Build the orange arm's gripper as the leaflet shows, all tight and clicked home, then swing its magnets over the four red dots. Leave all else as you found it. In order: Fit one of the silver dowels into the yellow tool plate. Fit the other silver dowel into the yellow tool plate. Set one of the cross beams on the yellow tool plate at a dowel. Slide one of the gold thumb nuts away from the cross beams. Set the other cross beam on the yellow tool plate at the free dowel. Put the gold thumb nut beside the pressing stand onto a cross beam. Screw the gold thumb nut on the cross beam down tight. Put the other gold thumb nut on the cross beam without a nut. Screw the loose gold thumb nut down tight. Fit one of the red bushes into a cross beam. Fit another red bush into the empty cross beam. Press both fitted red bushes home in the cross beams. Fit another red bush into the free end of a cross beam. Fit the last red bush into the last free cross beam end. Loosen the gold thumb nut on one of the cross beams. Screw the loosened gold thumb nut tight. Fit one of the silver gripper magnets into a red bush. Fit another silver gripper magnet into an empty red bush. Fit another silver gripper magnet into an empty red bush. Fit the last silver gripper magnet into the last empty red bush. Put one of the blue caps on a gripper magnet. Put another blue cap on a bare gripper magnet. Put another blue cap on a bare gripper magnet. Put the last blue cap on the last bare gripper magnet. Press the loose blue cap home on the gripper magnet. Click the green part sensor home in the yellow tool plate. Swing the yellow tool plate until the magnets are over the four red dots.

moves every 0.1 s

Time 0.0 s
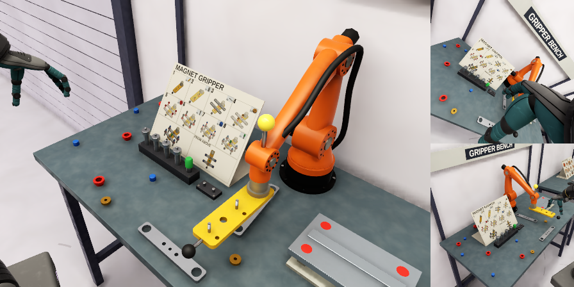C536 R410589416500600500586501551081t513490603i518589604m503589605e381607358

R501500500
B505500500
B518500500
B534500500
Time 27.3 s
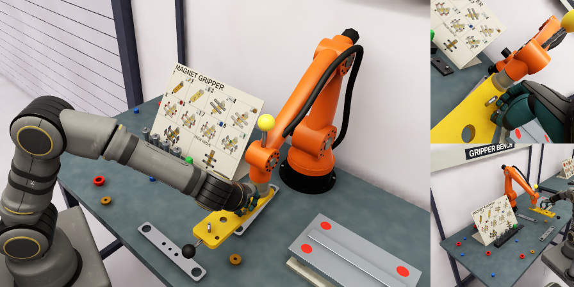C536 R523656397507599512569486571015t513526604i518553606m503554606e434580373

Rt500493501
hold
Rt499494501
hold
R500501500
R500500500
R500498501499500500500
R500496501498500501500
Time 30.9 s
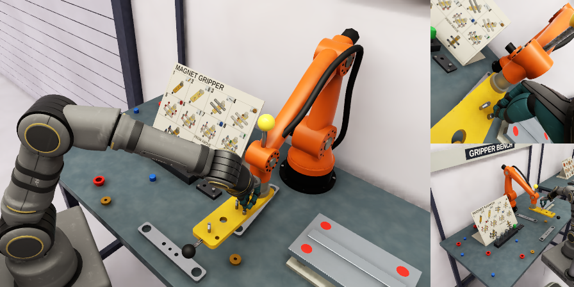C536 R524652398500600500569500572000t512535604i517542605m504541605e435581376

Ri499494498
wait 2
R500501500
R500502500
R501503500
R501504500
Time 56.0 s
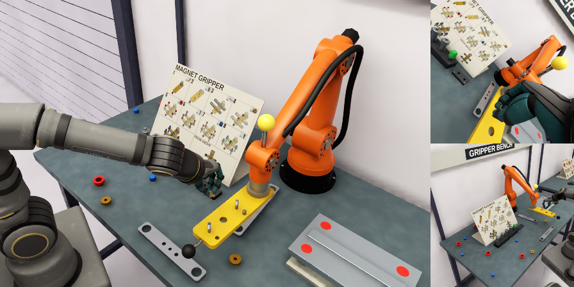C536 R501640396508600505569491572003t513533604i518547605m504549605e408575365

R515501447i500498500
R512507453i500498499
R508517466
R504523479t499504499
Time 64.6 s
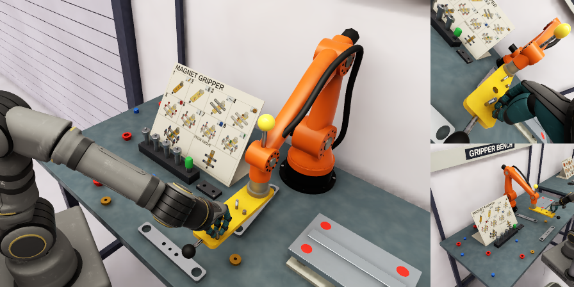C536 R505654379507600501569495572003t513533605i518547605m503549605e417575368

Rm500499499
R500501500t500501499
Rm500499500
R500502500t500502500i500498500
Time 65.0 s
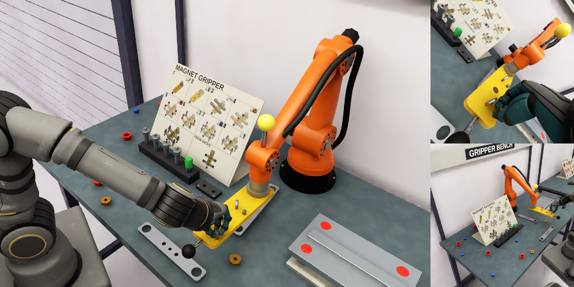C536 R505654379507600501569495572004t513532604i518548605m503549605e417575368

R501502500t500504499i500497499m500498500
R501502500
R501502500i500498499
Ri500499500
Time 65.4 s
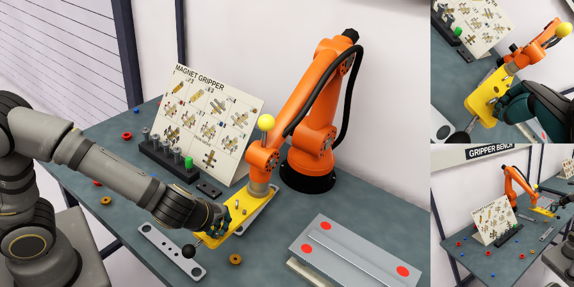C536 R505655379507600501569495572002t513533604i518546605m503549606e418575368

Rt500502499i500500501
Rt499501500
hold
Rt499501500i500500499
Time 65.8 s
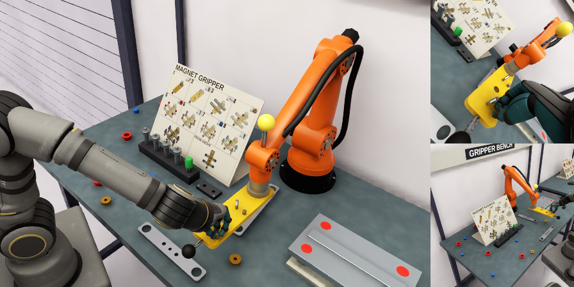C536 R505655379507600501569495572003t513533605i518547606m503549606e418575369

Rm500499499
Rt500501500
Ri500501500
hold
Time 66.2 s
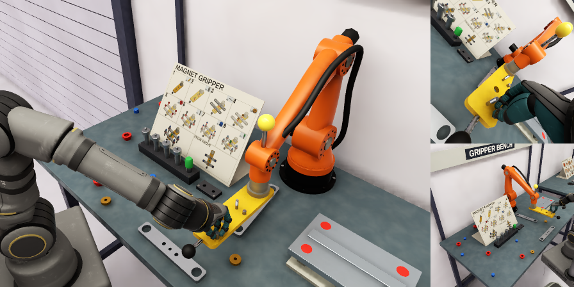C536 R505655379507600501569495572003t513532605i518547605m503549605e418575369

hold
Rt500501500
Rt499500500m500500501
Rt500499500i500501500m500501500
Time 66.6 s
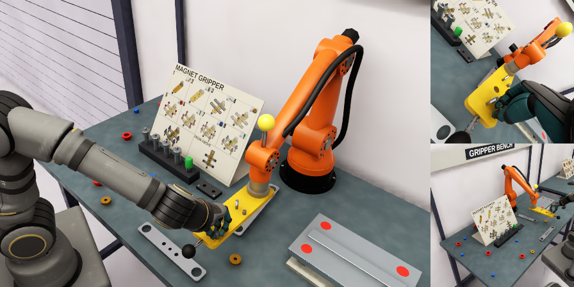C536 R505655379507600501569495572004t513532605i518548605m503550606e418575369

Rt500498500i500502500m500502500
Rt500497500i500503500m500503499
Rt500497500i500503500m500503500
Rt500493500i500505500m500505500
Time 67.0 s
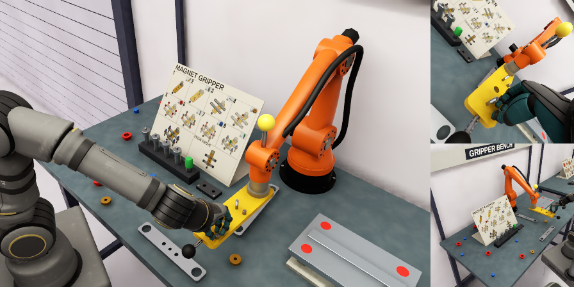C536 R505655379507600501569495572010t513529605i518551605m503553605e418575369

Rm500503500
hold
hold
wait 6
R501499500
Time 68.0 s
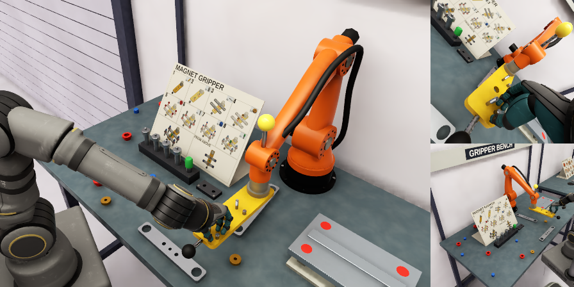C536 R505655379507600501569495572018t513524605i518554605m503555605e418575369

R501496500
R501491500
R501486500
R500483501
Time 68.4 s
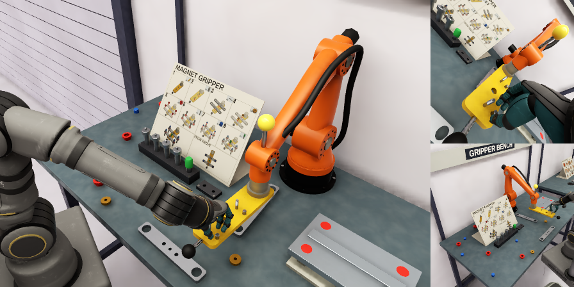C536 R505652379507600501569495572018t513524605i518554605m503555605e417575368

R500482501
R500483502
R500486501
R499489501
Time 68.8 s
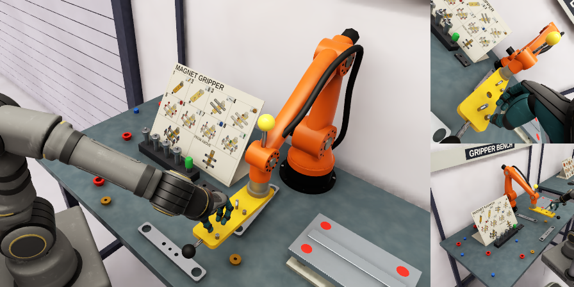C536 R505647379507600501569495572018t513524605i518554605m503555605e414575367

R499492500
hold
hold
hold
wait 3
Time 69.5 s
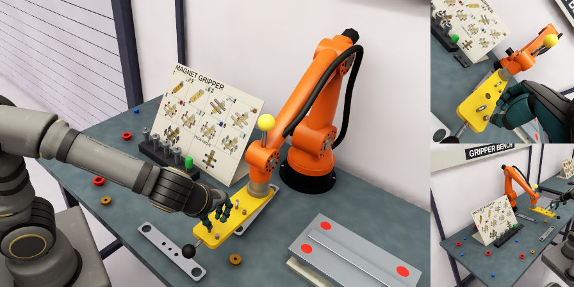C536 R505645379507600501569495572018t513524605i518554605m503555605e413575367

R500499503500503500500t500496499i500505500m501504500
R499497506500506501500t500490499i500511500m501510500
R496495511500510501500t500485499i500516500m500515500
R494494513500513502500t500482500i500517500m500517500
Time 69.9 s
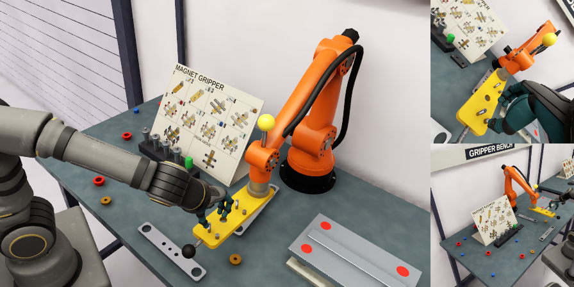C536 R504644382506600501574495567040t513513604i518566605m504566605e411575366

R492494515500517503500t500487500
R492493516500519503500
R492493516500521503500
R492493516500521502500
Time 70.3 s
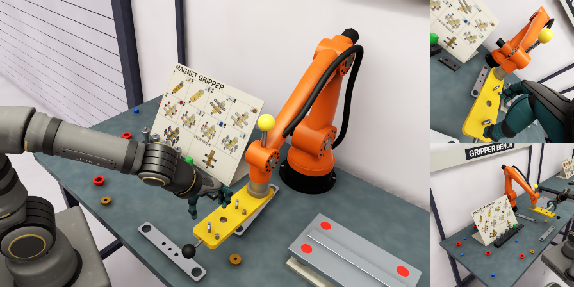C536 R501642386503600500585498552059t512503604i518575605m504575605e405575364

R491494518500521502500
R492496519500521502500
R492499519500521502500
R492501519501521501500
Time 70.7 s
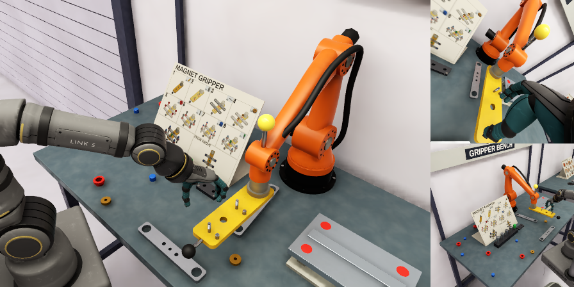C536 R498641393500600499596500527060t512503604i518575605m504575605e400575366

R492505519501521501500
R492508520501521500500
R492510521500522501500
R492511521500522500500
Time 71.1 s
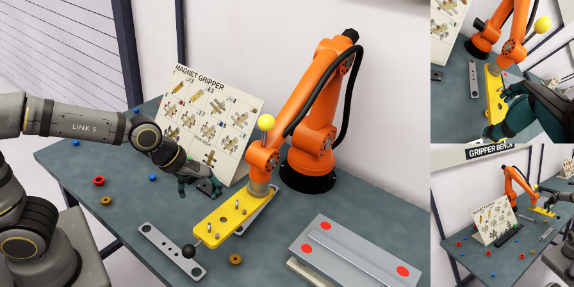C536 R495644400499600500600501503060t512503604i518575605m504575605e398576370

R492512521500522500500
R492512521500521500500
R492512520500521500500
R493513520501521500500
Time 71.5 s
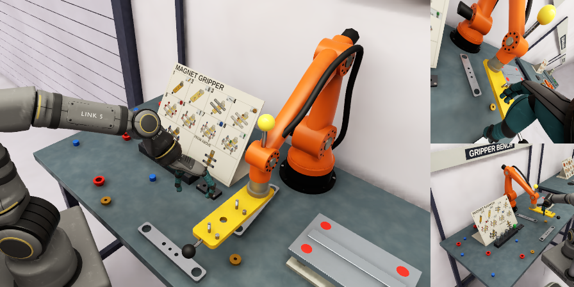C536 R492648407499600499598500479060t512503604i518575605m504575605e400575374

R496516519501521500500
R499519518501521500500
R503525517500518500500
R506530516500514500500
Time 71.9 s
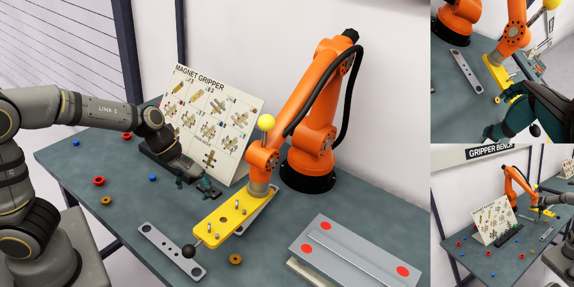C536 R491654413499600500590501457060t512503604i518575605m504575605e409575375

R509536514500511500500
R512539513500510500500
R516541514501510500500
R519541515501510499500
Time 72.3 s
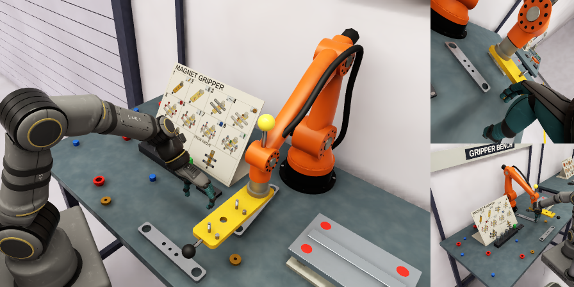C536 R495665417499600500585501448060t512503604i518575605m504575605e428578376

R522539517501509499500
R525535517500507499500
R530528517
R535523517500502500500
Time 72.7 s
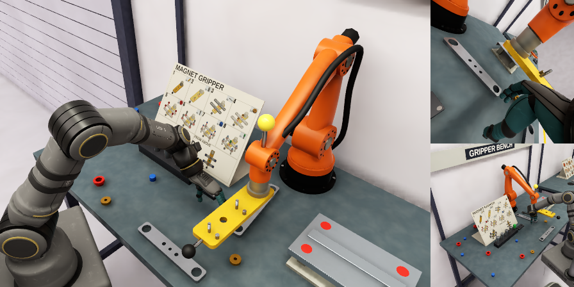C536 R502678423499600500580500441060t512503604i518575605m504575605e444587381

R539518516
R540516515
R536513514
R530511512
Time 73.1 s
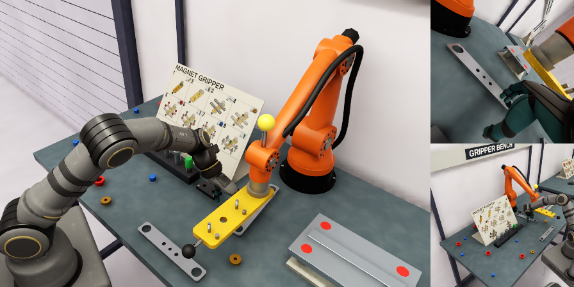C536 R516684429499600500580501440060t512503604i518575605m504575605e454596386

R522507509
R516504506
hold
hold
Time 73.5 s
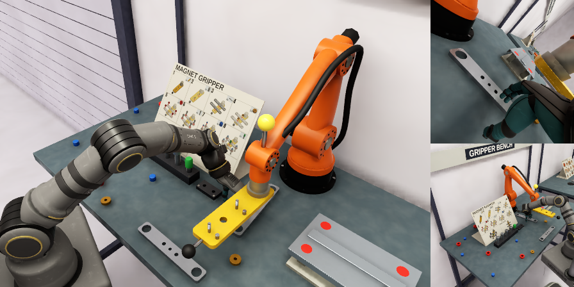C536 R521686431499600500580501440060t512503604i518575605m504575605e457601388

hold
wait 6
R503499500t500496500i500505500m500505500
R505500502t500490500i500511500m500510500
R509500504t500488499i500509500m500512500
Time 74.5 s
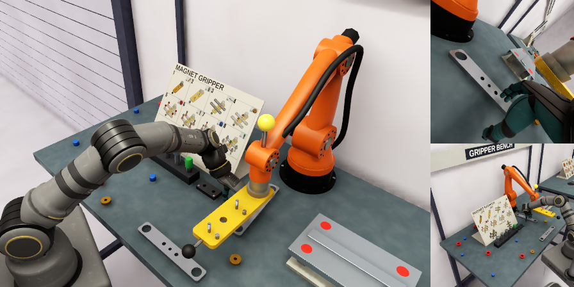C536 R522686431500600500580501440068t512499604i518580605m504580605e457601388

R512501506
R515501507i500503499e509514504
R517501508
R518501508
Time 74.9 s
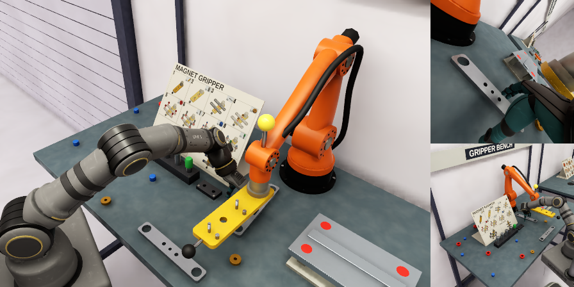C536 R526686433499600500580501440081t512491603i518586605m503588605e460606390

R518502507
R518502506
R518503503
R517505499
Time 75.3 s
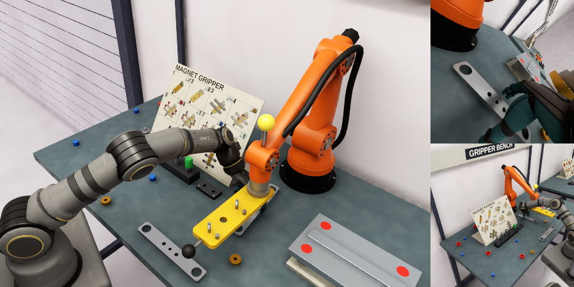C536 R532687436499600500580501440081t512491603i518587604m503588605e462611393

R514507494
R511507491
R508507491
R505506495
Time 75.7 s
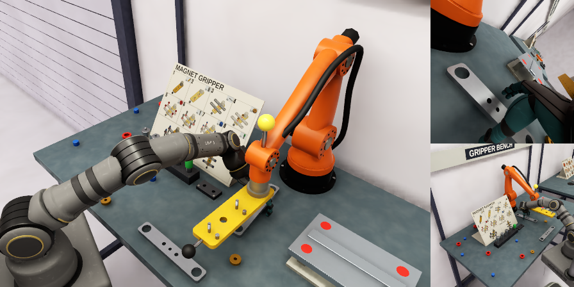C536 R537689434499600500580501440081t512491603i518587604m503588605e464614393

R502505498
hold
R500501500
hold
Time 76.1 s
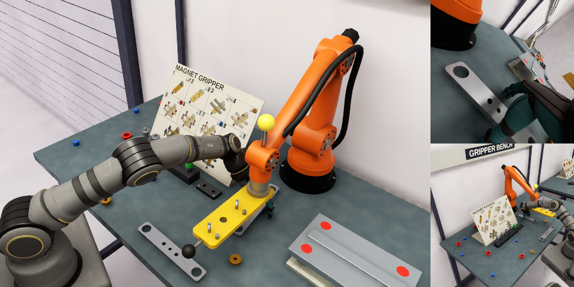C536 R537690433500600500580501440081t512491603i518587604m503588605e464615393

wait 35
Rt500503501i500498501m500499500
Rt500509501i500491501m500495500
R500500500
Rm500495500
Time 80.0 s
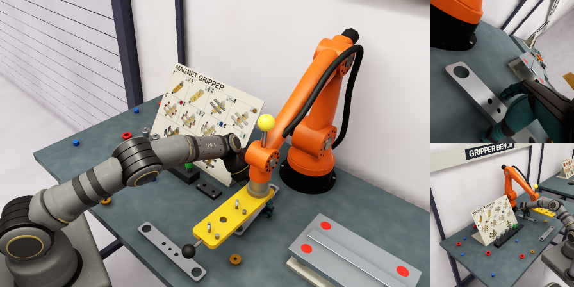C536 R537691433500600500580501440070t513498605i518579605m504584605e464615393

Rt500505500i500495500m500495500
Rt500505500i500495500m500495500
R500500499t500505500i500495500m500495500
Rt500505500i500495500m500495500
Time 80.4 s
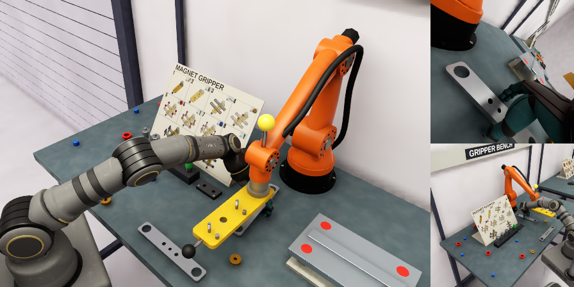C536 R537691433499600500580501440060t513504604i518574605m504578605e464615393

Rt500505500i500495500m500495500
Rt500505500i500495500m500495500
Rt500505500i500495500m500495500
Rt500504500i500495500m500495500
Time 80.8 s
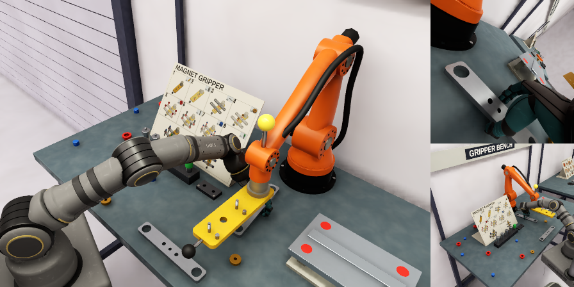C536 R537691433500600500580501440050t513508604i518569605m504573605e464615393

Rt500504500i500495500m500495500
Rt500504500i500495500m500495500
Rt500504500i500495500m500495500
Rt500504500i499500500m500495500
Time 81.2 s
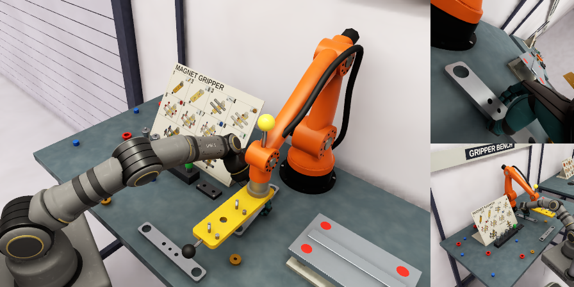C536 R537691433500600500580501440040t513513604i518564605m504567605e464615393

Rt500504500i500501500m500495500
Rt500504500i500501500m500495500
Rt500499500m500495500
Rt501508499i500494499m500497499
R500501499t502523494i499484497m500493498
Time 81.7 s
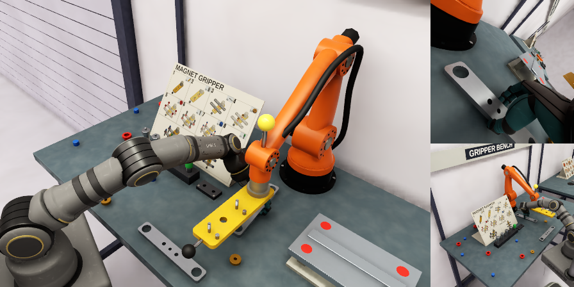C536 R537691433500600500580501440035t513515605i518562605m504562605e464615393

Rt504536487i499477493m500489496
Rt504536486i499477493m500488496
Rt504537485i499476492m500486496
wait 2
Rt504536485
hold
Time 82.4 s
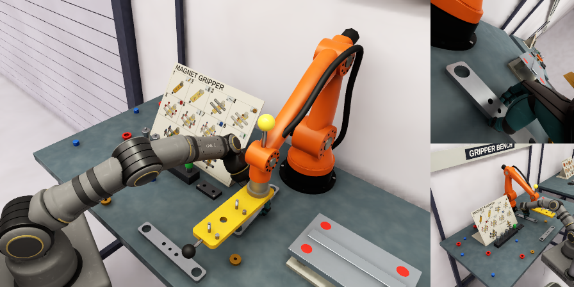C536 R537691433500600500580501440032t512518604i516562605m503562605e464615393

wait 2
R500499499
R500497499
R501496499
R501494500
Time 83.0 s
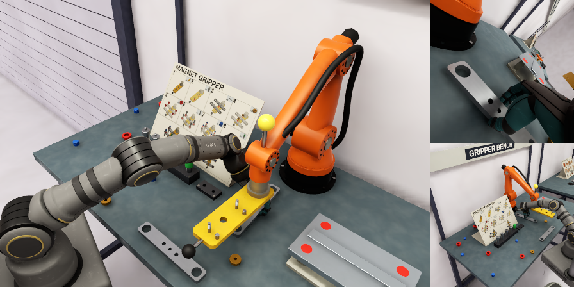C536 R537690433499600500580501440032t513518604i516562605m503562605e464614392

hold
hold
hold
Rt502536485
hold
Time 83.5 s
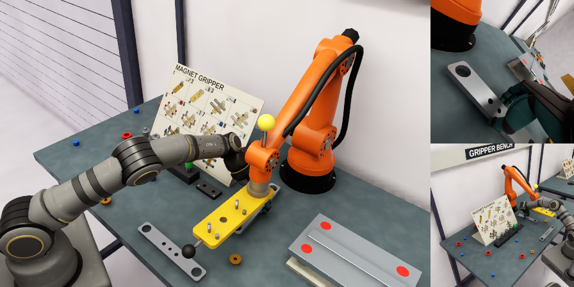C536 R537690433499600500580501440032t513518604i516562605m503562605e464614393

hold
R495498500
R489497500
R481495501
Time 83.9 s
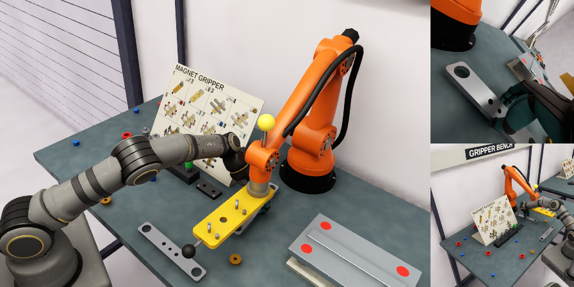C536 R536689433500600500580501440032t511518604i516562605m503562605e463613392

R475493500
R470492497
R467491492e488474488
R466491488
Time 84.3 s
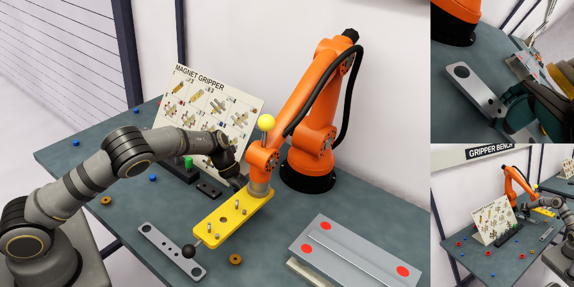C536 R527687433500600500580500440032t511518604i516562605m503562605e460606390

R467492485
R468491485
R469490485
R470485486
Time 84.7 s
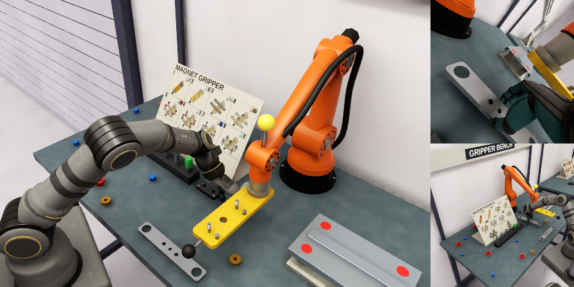C536 R516685428500600501580500440032t511518604i516562605m503562605e454597386

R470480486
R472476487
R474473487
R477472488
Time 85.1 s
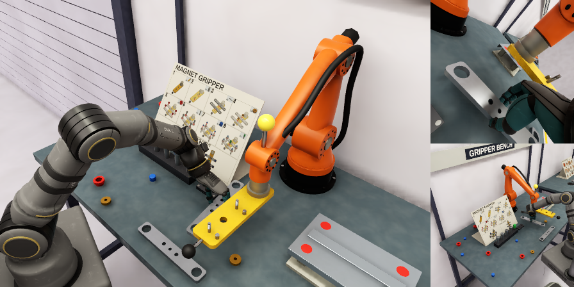C536 R508679424500600501580500440032t511518604i516562605m503562605e446588382

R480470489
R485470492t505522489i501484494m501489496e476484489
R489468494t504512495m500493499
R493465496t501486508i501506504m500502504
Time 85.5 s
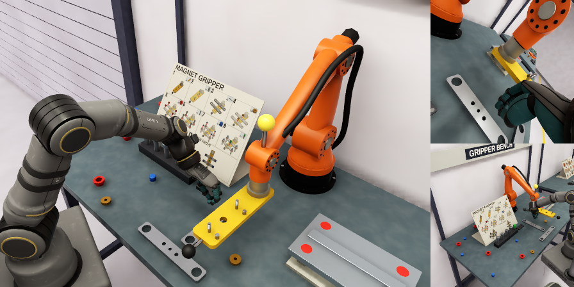C536 R501668421500600501580500440000t512544597i519544601m504548602e437582378

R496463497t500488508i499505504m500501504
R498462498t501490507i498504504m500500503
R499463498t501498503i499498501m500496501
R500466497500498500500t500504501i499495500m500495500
